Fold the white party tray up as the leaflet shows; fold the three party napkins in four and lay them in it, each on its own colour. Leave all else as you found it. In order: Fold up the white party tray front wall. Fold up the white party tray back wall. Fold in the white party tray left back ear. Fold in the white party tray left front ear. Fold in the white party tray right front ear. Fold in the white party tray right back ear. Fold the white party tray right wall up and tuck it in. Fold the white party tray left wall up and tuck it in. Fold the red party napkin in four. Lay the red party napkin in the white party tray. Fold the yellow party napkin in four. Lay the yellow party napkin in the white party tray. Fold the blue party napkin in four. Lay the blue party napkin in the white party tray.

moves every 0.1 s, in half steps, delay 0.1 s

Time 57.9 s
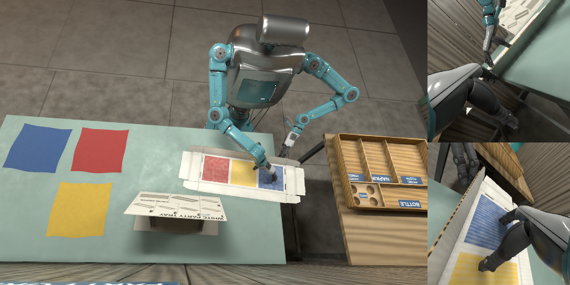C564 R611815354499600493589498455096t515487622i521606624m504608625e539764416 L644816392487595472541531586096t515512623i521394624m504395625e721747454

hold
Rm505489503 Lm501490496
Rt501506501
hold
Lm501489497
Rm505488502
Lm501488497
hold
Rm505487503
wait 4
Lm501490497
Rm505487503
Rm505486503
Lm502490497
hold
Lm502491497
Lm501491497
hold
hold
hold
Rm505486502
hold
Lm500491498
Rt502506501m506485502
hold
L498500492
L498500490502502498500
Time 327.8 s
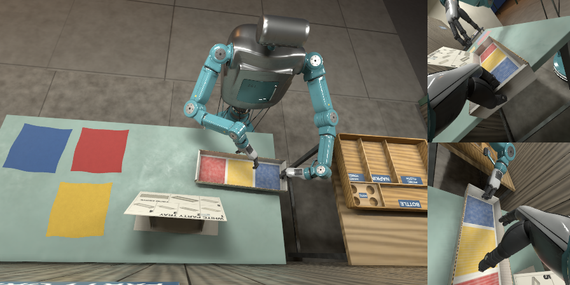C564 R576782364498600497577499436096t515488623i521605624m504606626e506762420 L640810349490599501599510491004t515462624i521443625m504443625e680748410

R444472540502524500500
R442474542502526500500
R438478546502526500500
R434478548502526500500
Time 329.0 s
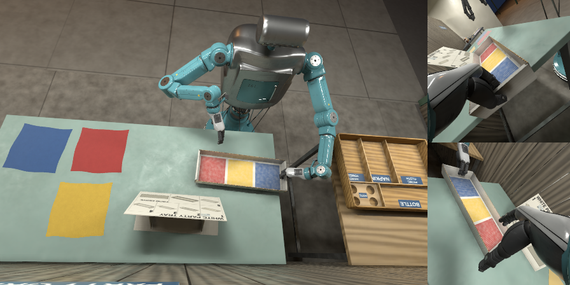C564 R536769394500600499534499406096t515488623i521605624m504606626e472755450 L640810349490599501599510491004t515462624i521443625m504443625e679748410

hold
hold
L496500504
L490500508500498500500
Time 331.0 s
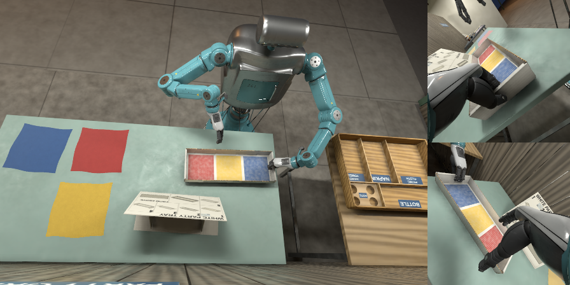C564 R536769394500600500533500406096t515488623i521605624m504606626e472755451 L623809363490599500599510497004t515463624i521443625m504443625e690752418

L482500516
L488502510500498500500
L494502506
L498500502
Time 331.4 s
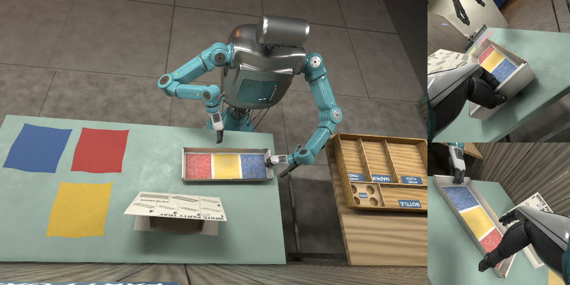C564 R536769394500600500533500406096t515488623i521605624m504606626e472755451 L620809366490599500599510499004t515463624i521443625m504443625e691753419

hold
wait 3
L498498502
hold
L500498502
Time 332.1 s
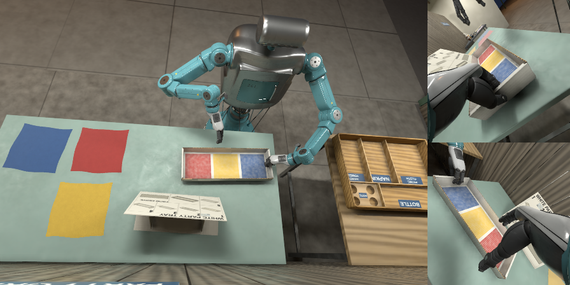C564 R536769394500600500533500406096t515488623i521605624m504606626e472755451 L619809367490599500599510499004t515463624i521443625m504443625e691753419

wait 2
Lt501489496i500508497m500504498
Lt501496499i500503499m500502499
Lt500501500i500499500m500499500
Lt500501500i500499500
Lt500501500i500498500m500498500
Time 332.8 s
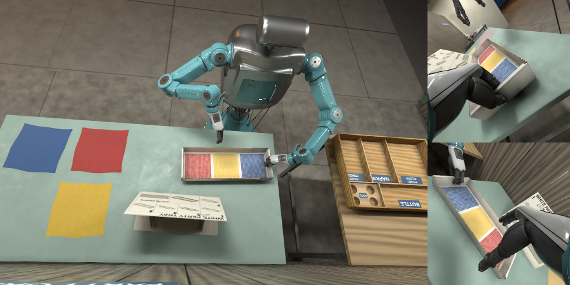C564 R536769394500600500533500406096t515488623i521605624m504606626e472755451 L619809367490599500599510499007t516464624i521442625m504442625e691753419

Lt500502500i500498500m500498500
Lt500505500i500495500m500494500
Lt500511500i500489500m500489500
Lt500512500i500489500m500488500
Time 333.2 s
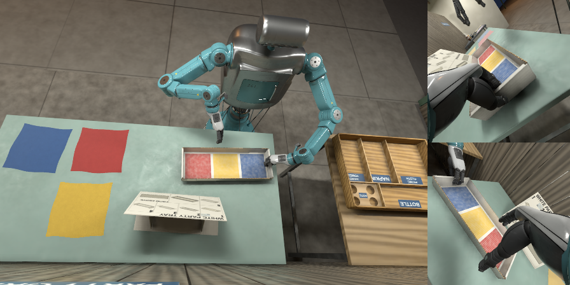C564 R536769394500600500533500406096t515488623i521605624m504606626e472755451 L619809367490599500599510499015t516468624i521438625m504438625e691753419

hold
hold
hold
hold
hold
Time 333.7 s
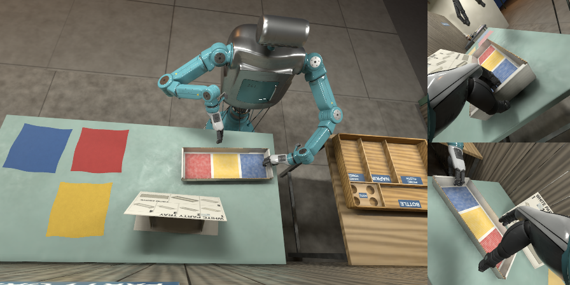C564 R536769394500600500533500406096t515488623i521605624m504606626e472755451 L619809367490599500599510499035t515478624i521428625m504428625e691753419

hold
L500492498
L502484498
L502474500
L502468500500500502500
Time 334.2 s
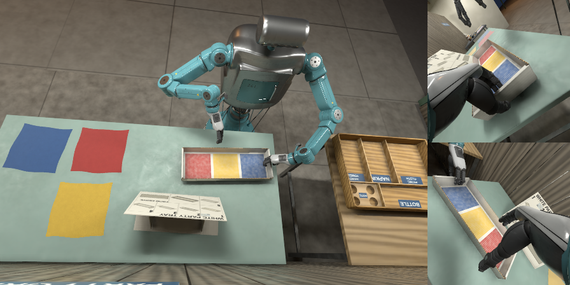C564 R536769394500600500533500406096t515488623i521605624m504606626e472755451 L620807367490599500599510499035t515478624i521428625m504428625e691752419

L504466500500498504500
L506466500500496506500
L506472500500494506500
L504480500500496506500
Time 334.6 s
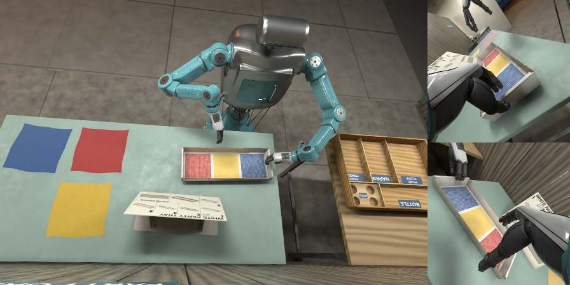C564 R536769394500600500533500406096t515488623i521605624m504606626e472755451 L621800367487599500599513501035t515478624i521428625m504428625e694750419

L502490500
hold
hold
hold
L502484504500492498500t500505500i500494500m500495500
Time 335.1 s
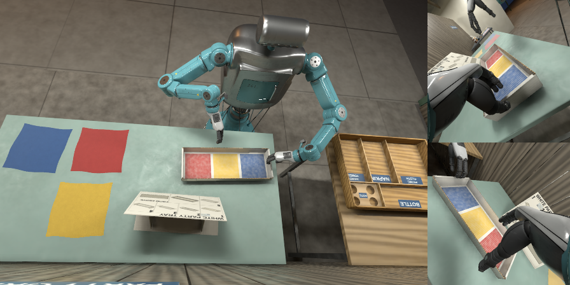C564 R536769394500600500533500406096t515488623i521605624m504606626e472755451 L621798367485599500599515502035t515478624i521428625m504428625e695750420

L506466510500484496500t500510500i500490500m500491500
R500498500 L514450516500476494500
L520446520502470492500e544460518
L522454520502468494500e542462522
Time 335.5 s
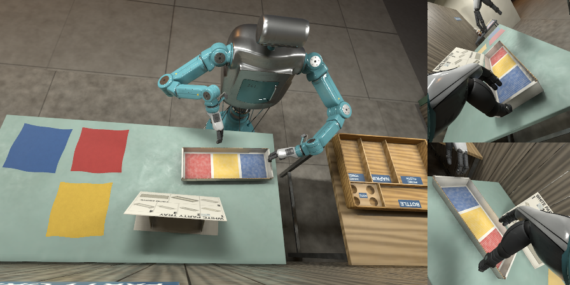C564 R536769394500600500533500406096t515488623i521605624m504606626e472755451 L623790369488599498598512515053t515487624i521419625m504419625e700746422

L522466520504466496500
L522476520504466498500
L524478518502464498500
L526480518502464498500
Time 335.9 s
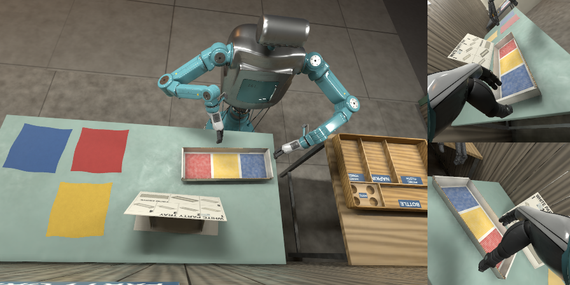C564 R536769394500600500533500406096t515488623i521605624m504606626e472754451 L628783373492600497592508539055t515488624i521418625m504419625e708740427

L526480520502466498500
L526484520504466498500
L526486520504464498500
L528488518504464498500
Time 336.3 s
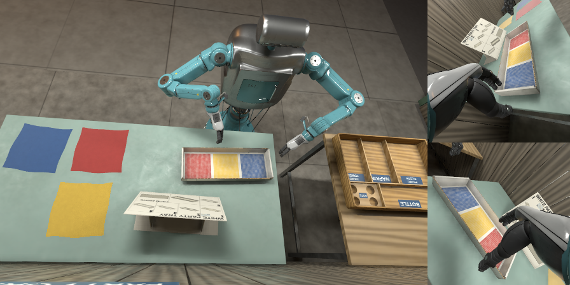C564 R536769394500600500533500406096t515488623i521605624m504606626e472754451 L634780377494600497579506561055t515488624i521418625m504419625e714737433

L528488518502466498500
L528488518502466498500
L528490518504466496500
L528492518504464496500
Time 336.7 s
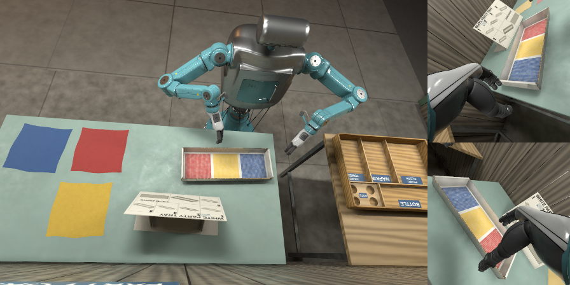C564 R536769394500600500533500406096t515488623i521605624m504606626e472754451 L640777381497600498561504579055t515488624i521418625m504419625e718735439

L530492518502464498500
L530494520502466498500
L530496518502468496500
L524500514502472498500
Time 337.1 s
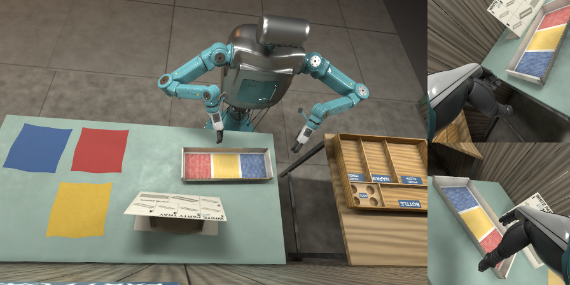C564 R536769394500600500533500406096t515488623i521605624m504606626e472754451 L646775385499600499539501592055t515488624i521418625m504419625e720733442

L518500510502480498500
L510500506502490498500
hold
hold
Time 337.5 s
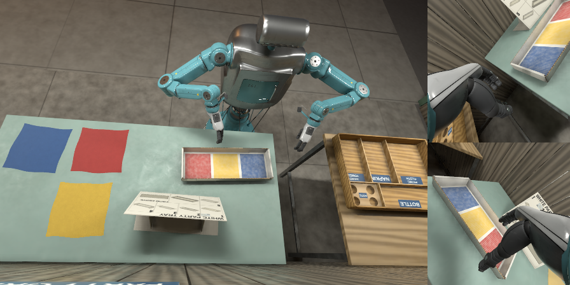C564 R536769394500600500533500406096t515488623i521605624m504606626e472754451 L649775387500600500527500596055t515488624i521418625m504419625e721732444

L500500500500500500500
hold
B500499500
B500495500
B499489500
B499483500
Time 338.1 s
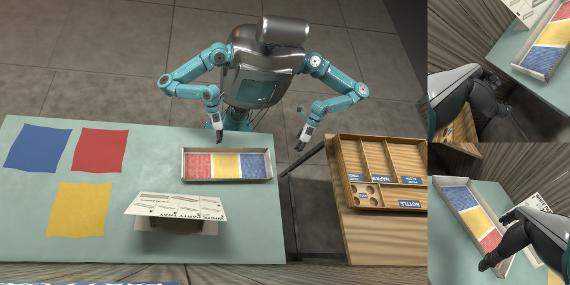C564 R534769394499600500533500406096t515488623i521605624m504606626e471754451 L648776387500600500527500596055t515488624i521418625m504419625e721732444

B500478500
B500473500
B500468500
B500463500
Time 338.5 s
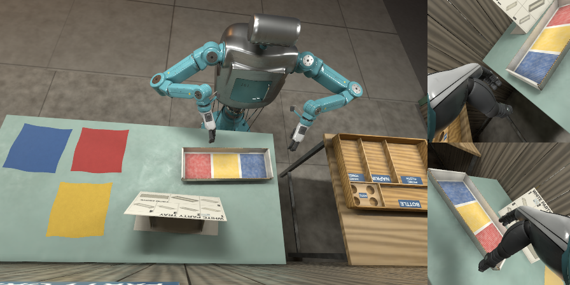C564 R524769394499600500533500406096t515488623i521605624m504606626e462754451 L638776387500600500527500596055t515488624i521418625m504419625e711732444

B500458500
B500453500
B500449500
B500446500
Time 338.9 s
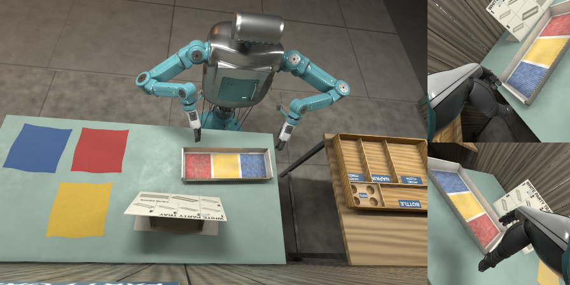C564 R505769394499600500533500406096t515488623i521605624m504606626e444754451 L619775387500600500527500596055t515488624i521418625m504419625e693732444

B500442501
B500439501
B500436500
B499433500
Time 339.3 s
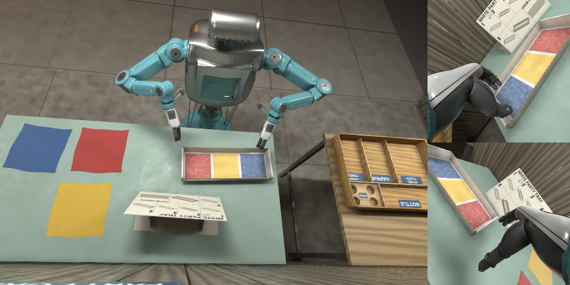C564 R479769394500600500533500406096t515488623i521605624m504606626e419754451 L593775388500600500527500596055t515488624i521418625m504419625e668732445

B499430500
B500429500
B500428500
B500427500
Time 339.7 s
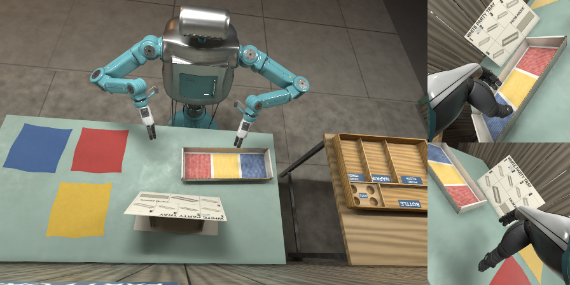C564 R448769395500600500533500406096t515488623i521605624m504606626e389754451 L562775388500600500527500596055t515488624i521418625m504419625e638732445

B500426500
B500426500
B500426500
B499427501
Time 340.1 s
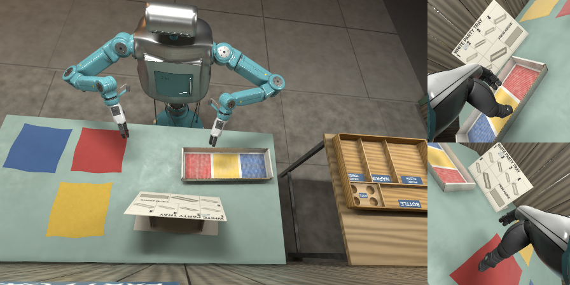C564 R416769395500600500533500406096t515488623i521605624m504606626e356754452 L530775388500600500527500596055t515488624i521418625m504419625e606732445

B499429501
B500430500
B500432500
B500434500
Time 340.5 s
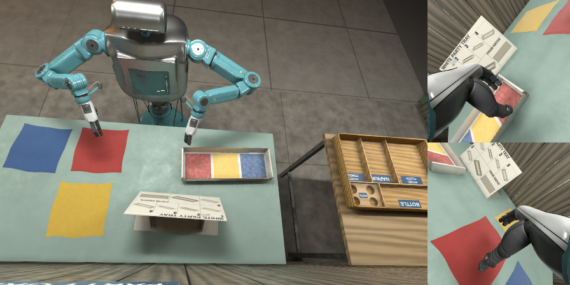C564 R385769395500600500533500406096t515488623i521605624m504606626e325754452 L499775389500600500527500596055t515488624i521418625m504419625e574732446

B500437500
B500440500
B500444500
B500448500
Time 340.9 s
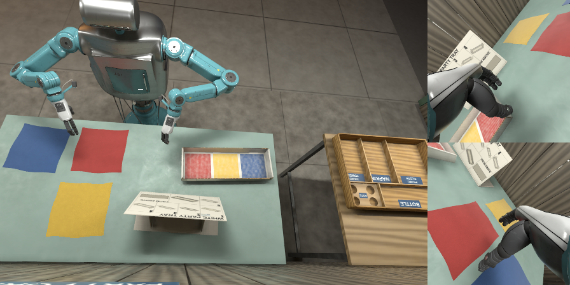C564 R358769395500600500533500406096t515488623i521605624m504606626e297754452 L471775389500600500527500596055t515488624i521418625m504419625e547732446

B499452500
B499456500
B500460500
B500465500
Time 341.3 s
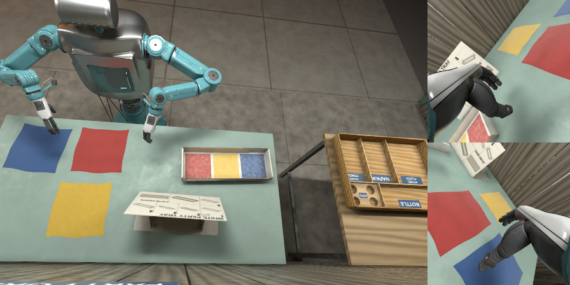C564 R337769396500600500533500406096t515488623i521605624m504606626e276754452 L451775389500600500527500596055t515488624i521418625m504419625e525732446

B500470500
B500476500
B500482500
B500487500
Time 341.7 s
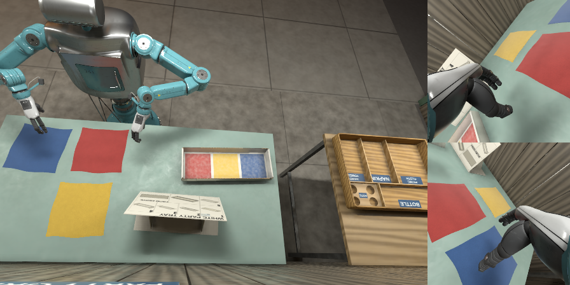C564 R325769396500600500533500406096t515488623i521605624m504606626e262754452 L439775389500600500527500596055t515488624i521418625m504419625e512732446

B500492500
hold
hold
R502500500
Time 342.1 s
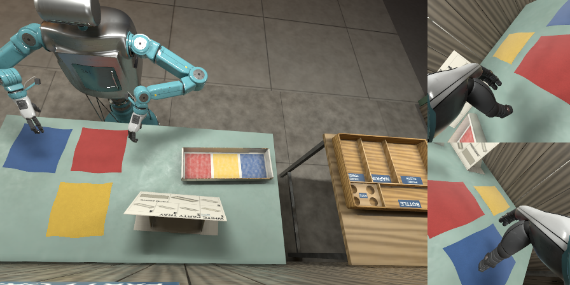C564 R322769396500600500533500406096t515488623i521605624m504606626e258754452 L436775389500600500527500596055t515488624i521418625m504419625e508732446

hold
hold
R520508492500502500500t500504501i500496501m500496500 L482504496500498500500
R542516482500506500500t500509501i500491501m500491499 L462512490500496500500
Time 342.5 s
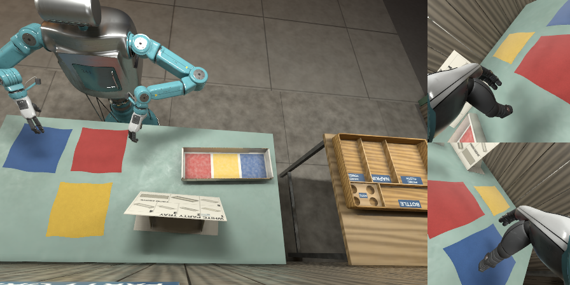C564 R322769396500600500533500406096t515488623i521605624m504606626e258754452 L436775389500600500527500596055t515488624i521418625m504419625e508732446

R564526470500508500500t500513501i500488501m500489500 L442522484500494500500
R576536466500510500500t500514501i500488500m500488500 L430530482500492500500
R578544468500512500500t500512500i500489500m500488500 L428536484500492500500
R572548470500512500500t500511500i500489500m500488500 L432540488500492500500
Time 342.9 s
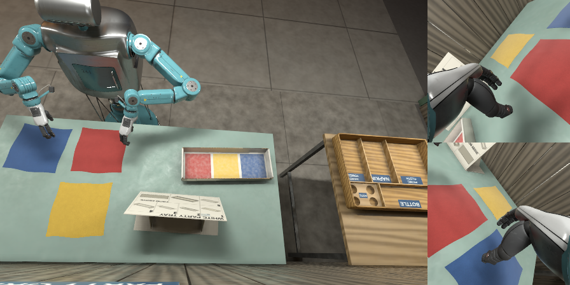C564 R336776390500600500527500404074t515502625i521591626m504593625e270762442 L423780386500600500522500597055t515488624i521418625m504419625e499740435

R564550474498512500500t500505500i500498500m500499500 L440544488500492500500
R556554480498512500500t501519498i500489499m500495499 L448548488500492500500
R548558484500510498500t500502500i500498500m500497500 L458552490500492500500e458532480
R540560488500510498500t500512499i500491499m500493499 L466552492498492500500
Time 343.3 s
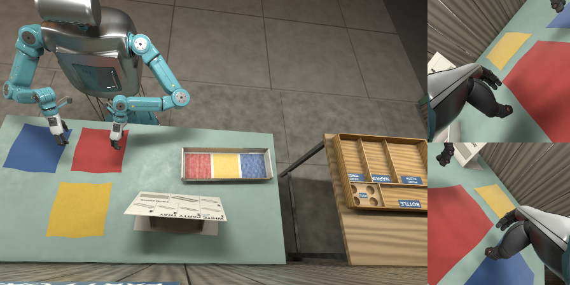C564 R349787384499600500519501402051t516517624i521580625m504585625e284770436 L411790383500600501516499599055t515488624i521418625m504419625e487750427

R530562490500512500500t499493500i500503500m500498500 L474552496498492500500
R524564494500512500500 L482556500500492502500
R516568496 L488562500
R510572500 L492564498
